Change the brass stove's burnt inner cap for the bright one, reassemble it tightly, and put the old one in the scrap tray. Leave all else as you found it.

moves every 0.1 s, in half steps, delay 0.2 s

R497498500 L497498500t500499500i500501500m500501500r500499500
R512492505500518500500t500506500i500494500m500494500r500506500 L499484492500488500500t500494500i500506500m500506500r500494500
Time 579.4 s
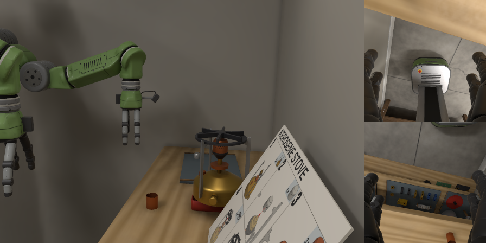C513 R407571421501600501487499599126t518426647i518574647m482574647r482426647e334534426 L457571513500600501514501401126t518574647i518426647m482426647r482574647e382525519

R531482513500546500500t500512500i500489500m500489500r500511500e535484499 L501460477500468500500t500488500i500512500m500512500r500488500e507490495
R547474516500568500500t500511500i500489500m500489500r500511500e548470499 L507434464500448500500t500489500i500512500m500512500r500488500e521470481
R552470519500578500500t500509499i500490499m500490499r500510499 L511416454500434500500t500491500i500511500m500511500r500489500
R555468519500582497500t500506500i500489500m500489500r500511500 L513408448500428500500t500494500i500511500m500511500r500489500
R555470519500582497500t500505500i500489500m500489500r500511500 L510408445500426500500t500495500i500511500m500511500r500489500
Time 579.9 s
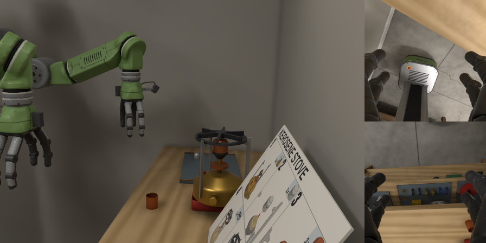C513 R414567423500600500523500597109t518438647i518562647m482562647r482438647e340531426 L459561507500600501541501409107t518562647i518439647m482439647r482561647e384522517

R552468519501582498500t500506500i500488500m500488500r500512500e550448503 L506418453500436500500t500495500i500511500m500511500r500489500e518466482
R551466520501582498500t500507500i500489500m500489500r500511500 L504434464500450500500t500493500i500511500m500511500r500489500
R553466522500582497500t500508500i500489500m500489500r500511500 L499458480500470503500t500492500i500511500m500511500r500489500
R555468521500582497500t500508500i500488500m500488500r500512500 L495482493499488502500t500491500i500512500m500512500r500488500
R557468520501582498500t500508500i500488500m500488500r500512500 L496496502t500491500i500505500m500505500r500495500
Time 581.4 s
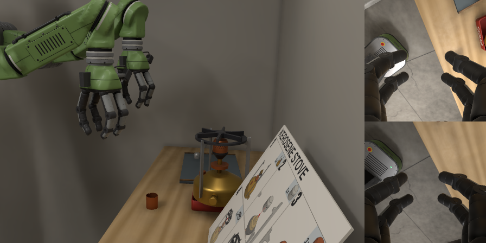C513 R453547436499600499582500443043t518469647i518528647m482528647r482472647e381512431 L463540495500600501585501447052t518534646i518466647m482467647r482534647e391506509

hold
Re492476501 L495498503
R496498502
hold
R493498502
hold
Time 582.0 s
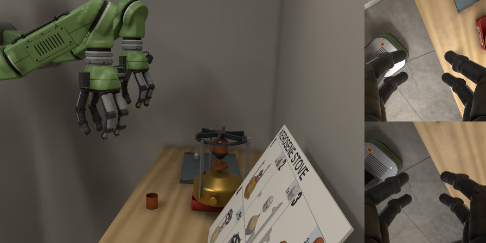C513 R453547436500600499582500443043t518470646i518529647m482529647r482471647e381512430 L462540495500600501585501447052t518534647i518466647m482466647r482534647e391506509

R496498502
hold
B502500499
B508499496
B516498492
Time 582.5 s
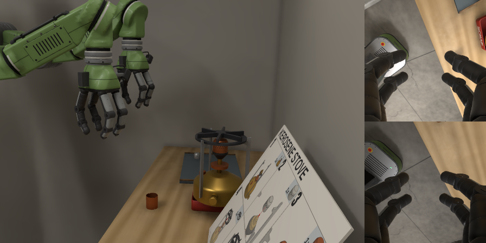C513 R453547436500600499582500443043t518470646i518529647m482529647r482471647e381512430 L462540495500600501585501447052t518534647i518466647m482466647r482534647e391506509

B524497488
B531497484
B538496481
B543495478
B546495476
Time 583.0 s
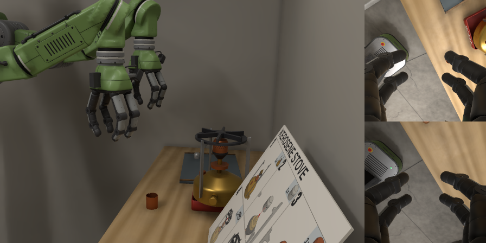C513 R463547431500600499580500439043t518470646i518529647m482529647r482471647e390512428 L474540489500600501583500444052t518534647i518466647m482466647r482534647e402505507

B547495476
B548494476
B548494475
B546494476
B543495478
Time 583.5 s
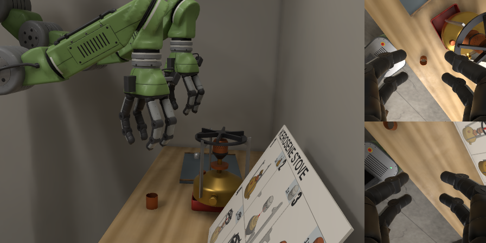C513 R484547417500600499574500433043t518470646i518529647m482529647r482471647e409512421 L501540474500600501577501437052t518534647i518466647m482466647r482534647e429506498

B539496481
B532497484
B525497487
B518498491
B510499495
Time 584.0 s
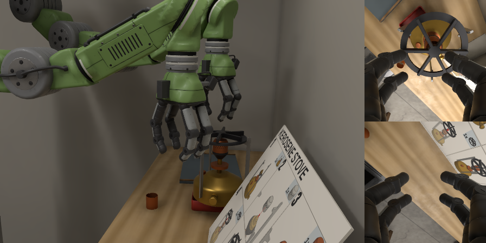C513 R501547404499600500569500427043t518470646i518529647m482529647r482471647e427512413 L522540459500600501573501431052t518534647i518466647m482466647r482534647e452506488

hold
hold
hold
hold
hold
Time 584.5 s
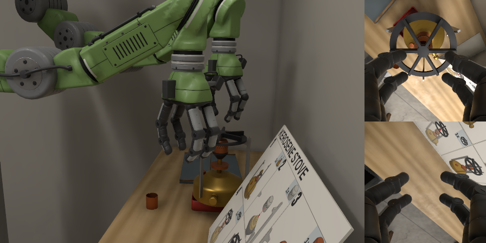C513 R502547401500600499568500426043t518470646i518529647m482529647r482471647e430512411 L524540456500600501572501430052t518534647i518466647m482466647r482534647e457506486

hold
hold
hold
hold
L494518510500498500500t500497500i500503500m500503500r500497500
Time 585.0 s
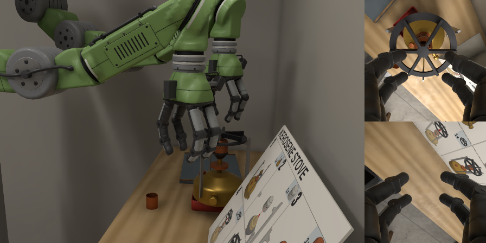C513 R503547401500600499568500426043t518470646i518529647m482529647r482471647e431512411 L525540456500600501572501430052t518534647i518466647m482466647r482534647e457506486

L498542514500496500500t500494499i500508499m500508499r500492499
L500546513t500498500i500502500m500502500r500498500
L501534508
L498530506i500498500m500498500r500502500
L496528505i500499500m500499500r500501500
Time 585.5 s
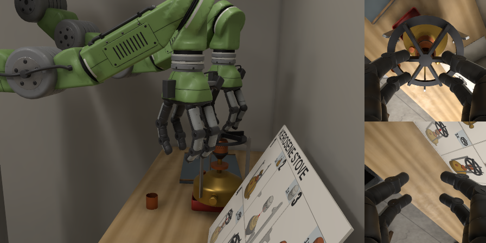C513 R503547401500600499568500426043t518470646i518529647m482529647r482471647e431512411 L525549458500600501573501432045t518531647i518470646m482470646r482530646e456511487

L495516503
L495504503
hold
hold
hold
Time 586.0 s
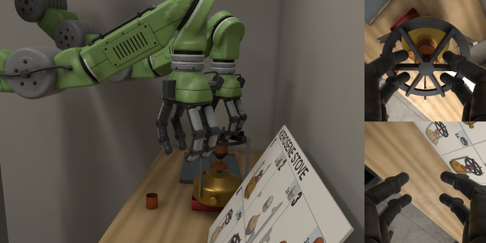C513 R502547401500600499568500426043t518470646i518529647m482529647r482471647e431512411 L525553459500600501573501432046t518531647i518469646m482469646r482531646e456513488

hold
L495496503
L493496505
L493496505
hold
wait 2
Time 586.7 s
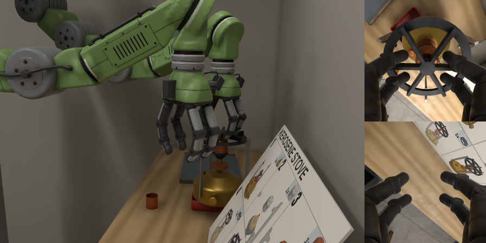C513 R502547401500600499568500426043t518470646i518529647m482529647r482471647e431512411 L524552459500600501573501432046t518531647i518469646m482469646r482531646e455513488

Lt500495500i500504500m500504500r500496500
Li500505500m500505500r500495500
Lt500495500
Lt500495500i500505500m500505500r500495500
Lt500495500i500505500m500505500r500495500
Lt500499500r500495500
Lt500501500i500505500m500505500r500495500
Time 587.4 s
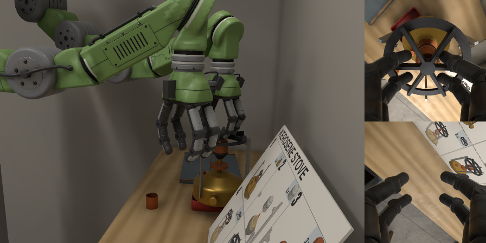C513 R503547401500600499568500426043t518470646i518529647m482529647r482471647e431512411 L524552459500600501573501432036t518526647i518474646m482474646r482526646e455513488

Li500505500m500505500r500500501
Lr500501500
Lt500497499i500503499m500503499r500496499
L497494503t500486495i500518493m500518493r500479492
L497486503t500476490i500531484m500531484r500465484
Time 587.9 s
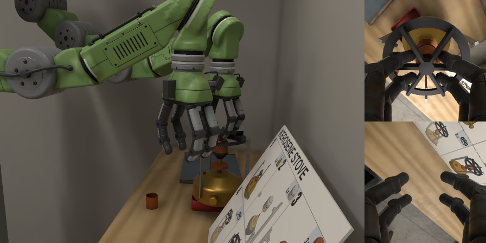C513 R502547401500600499568500426043t518470646i518529647m482529647r482471647e431512411 L524552459500600501573501432029t518525647i518480647m482480647r482524647e455513488

L497474500t500472487i500538478m500538478r500460478
L497464500t500474488i500537479m500537479r500462480
L496462502
L495476503i500536480
hold
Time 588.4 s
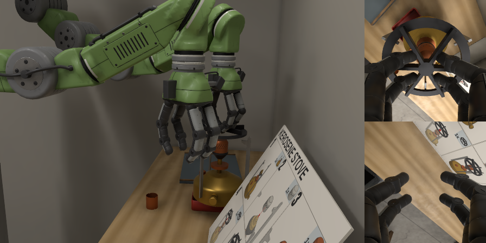C513 R503547401500600499568500426043t518470646i518529647m482529647r482471647e431512411 L525547459500600501573501432023t518521645i518482645m482482645r482520646e456511488

hold
hold
R509498529500492500500 L495496530
R522498561500484500500 L494494559
R531496587498476499500 L494496587
R534494601498472499500 L495496604
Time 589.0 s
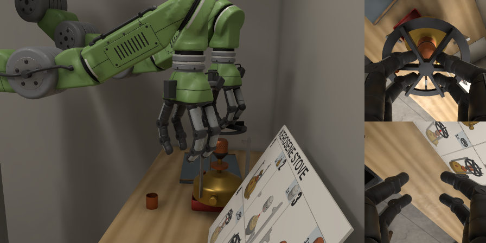C513 R504547405499600500571500429043t518470646i518529647m482529647r482471647e433512413 L525546462500600501573501432023t517521645i518482645m482482645r482520646e456511491

R535494607498470499500 L493498610
R532494607501470498500 L491502606
R533496605501470498500e535474548 L492522598
R535496604501472498500 L492544588
R534496601503472497500 L494564574
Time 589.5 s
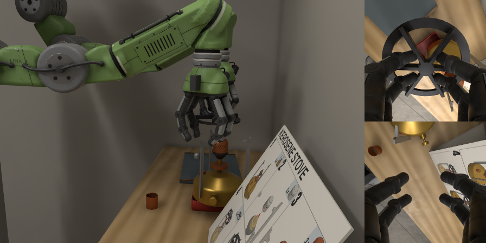C513 R513547429499600499585500447043t518470646i518529647m482529647r482471647e441510423 L524546486500600500573500432023t517521645i518482645m482482645r482520646e452512502

R533496597503472497500 L496578560
R527498582500476497500 L497582553
R520498559500482497500 L495586551
R511498530503490497500 L494588550
L493590544
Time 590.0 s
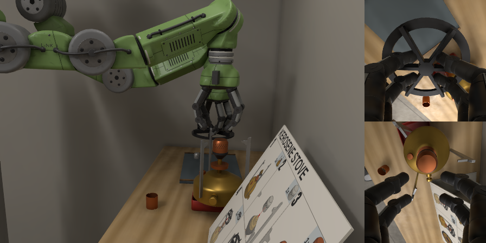C513 R523546455499600498595500470043t518470646i518529647m482529647r482471647e450502436 L523564505499600500573501432023t517521645i518482645m482482645r482520646e448524512

R495498496 L496588539
L497582531
R495498496500500500500 L499564523
L498546514
L499530504
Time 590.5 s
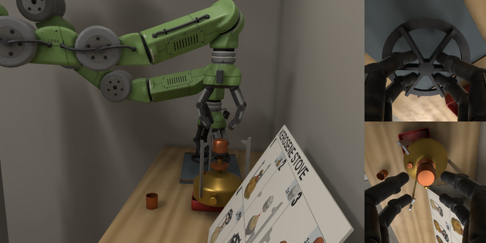C513 R524546459501600499597499474043t518470646i518529647m482529647r482471647e451501438 L522591518499600501573501432023t517521645i518482645m482482645r482520646e445532517

L496522499
hold
L495500496
hold
Lt502475489i499536480m499537479r499463480
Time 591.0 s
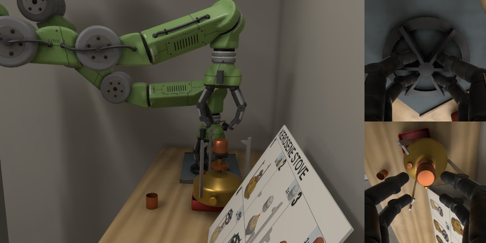C513 R524546459500600499597499474043t518470646i518529647m482529647r482471647e451501438 L523598520499600501573501432023t517521645i518482645m482482645r482520646e444532518

Li499536480m499537479r499463480
Li499536480m499537479r499463480
R495496496 L497494497i499536480m499537479r499463480
R495496493 L498494496i499536480m499537479r499463480
Li499536480m499537479r499463480
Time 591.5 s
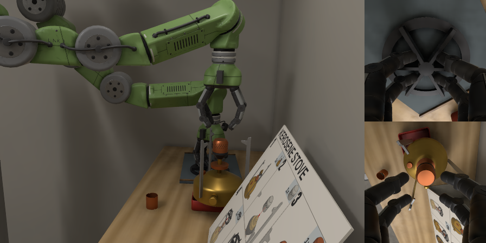C513 R524546459500600499597499474043t518470646i518529647m482529647r482471647e451501438 L523598519500600501573501432023t518521645i518482645m482482645r482520646e444532518

Li499536480m499537479r498463480
Li498536480m499537479r498463480
Li498536480m498537479r498463480
L496498499t501487495i499520492m499520492r499480492
Lt500499500i500501500m500501500r500499500
Lt500501500i500499500m500499500r500501500
Lt500501500i500499500m500499500r500501500
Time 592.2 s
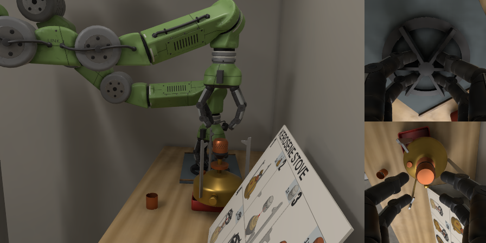C513 R524546458500600499597499474043t518470646i518529647m482529647r482471647e451501438 L523598519500600501573501432023t518521645i518482645m482482645r482520646e444532518

Lt500502500i500499500m500499500r500501500
Lt500502500i500498500m500498500r500501500
Lt500507500i500491500m500491500r500507500
Lt500507500i500490500m500489500r500508500
Lt500504500i500493500m500493500r500506500
Lr500502500
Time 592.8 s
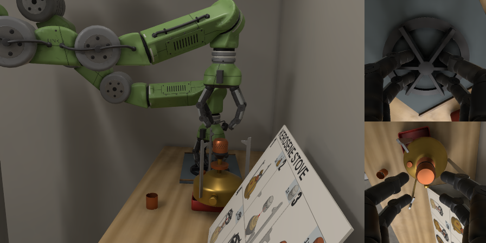C513 R524546458500600499597499474043t518470646i518529647m482529647r482471647e451501438 L523598519500600501573501432041t518530646i518473646m482473646r482528647e444532518

L497486497
L497464495
L494452482497486503500
L490456462491462508500
L486462446482446511500
